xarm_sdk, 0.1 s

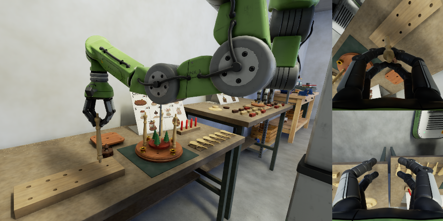R 242 -630 1020, 0 0 -100, 0 100 0, 46, tips 18 -31 147, 18 31 146, -18 31 146, -18 -31 146. L 497 288 970, 2 1 -100, 70 72 2, 8, tips 18 13 146, 18 -11 145, -18 -6 143, -18 6 143. Base. Camera -99 512 1160, 71 -66 -22, -67 -74 5
right.set_servo_cartesian([241.6, -630.2, 1019.9, 179.9, -0.1, 180.0])
right.set_gripper_position(313)
right.move_thumb(18.4, -31.3, 146.6)
right.move_index(18.4, 31.1, 146.4)
right.move_middle(-18.4, 31.1, 146.4)
right.move_ring(-18.4, -31.1, 146.4)
left.set_servo_cartesian([497.1, 288.3, 969.6, 178.9, 0.3, 135.8])
left.set_gripper_position(54)
left.move_thumb(18.3, 12.9, 145.7)
left.move_index(18.4, -11.2, 145.1)
left.move_middle(-18.4, -5.6, 142.8)
left.move_ring(-18.4, 5.7, 142.8)
base.move(0.0, 0.0, 0.0)

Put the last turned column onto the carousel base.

right.set_servo_cartesian([241.5, -630.3, 1019.8, 179.9, -0.1, 180.0])
right.set_gripper_position(316)
right.move_thumb(18.4, -31.9, 146.8)
right.move_index(18.4, 31.4, 146.4)
right.move_middle(-18.4, 31.4, 146.4)
right.move_ring(-18.4, -31.4, 146.4)
left.set_servo_cartesian([487.5, 232.1, 969.5, 179.0, 0.1, 132.0])
left.set_gripper_position(0)
left.move_thumb(18.3, 1.3, 140.9)
left.move_index(18.4, 5.8, 137.5)
left.move_middle(-18.4, 5.5, 137.5)
left.move_ring(-18.4, -5.4, 137.5)
base.move(0.0, -0.1, 0.0)
